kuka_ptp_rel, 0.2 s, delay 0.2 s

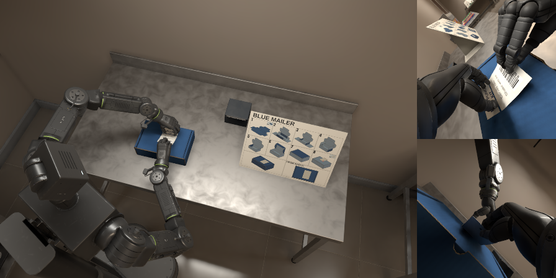R joints 25 15 -66 90 111 29 -89, 518 105 111, 72 39 -57, 43 40 81, 0, tips 12 34 104, 19 44 105, 5 42 105, -8 36 47, -18 35 42. L joints 82 37 -111 77 116 -30 -40, 579 135 89, 1 0 -100, -46 89 -1, 37, tips 13 -14 104, 18 -64 106, 3 -63 105, -10 -64 102, -23 -66 92. Torso joints 781. Base. Camera 73 -534 1444, 38 32 -87, 64 -77 0

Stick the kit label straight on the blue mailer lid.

R: GRIP(3.4)
R: SET_thumb({thumb_x 0.1, thumb_y -3.3, thumb_z -0.5})
R: SET_index({index_x -0.2, index_y 1.2, index_z 0.2})
R: SET_middle({middle_x -0.1, middle_y 1.3, middle_z 0.3})
L: PTP_REL {A1 -0.02, A2 -0.03, A3 0.03, A4 -0.07, A5 0.03, A6 -0.04, A7 -0.04}
L: GRIP(34.0)
